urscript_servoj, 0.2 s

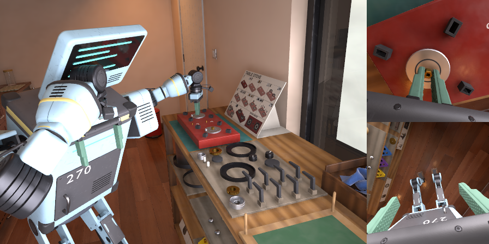R joints 127 16 -55 121 -59 116 -65, 292 -65 1150, 0 0 -100, 0 -100 0, 110. L joints -51 50 100 75 77 -107 -38, 12 792 974, 0 0 -100, 34 -94 0, 14. Torso joints 405. Base. Camera 929 -491 1479, -59 74 -33, 79 60 -8
servoj([2.2215, 0.2847, -0.9596, 2.1089, -1.0365, 2.0169, -1.1380]) # right
rq_move(0) # right
servoj([-0.8861, 0.8756, 1.7469, 1.3117, 1.3395, -1.8617, -0.6553]) # left
rq_move(223) # left
set_torso([0.405])
set_base([0.000, 0.000, 0.0000])

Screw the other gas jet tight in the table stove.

servoj([-0.8936, 0.8746, 1.7460, 1.3119, 1.3465, -1.8564, -0.7836]) # left
rq_move(232) # left
set_base([0.000, 0.000, 0.0001])
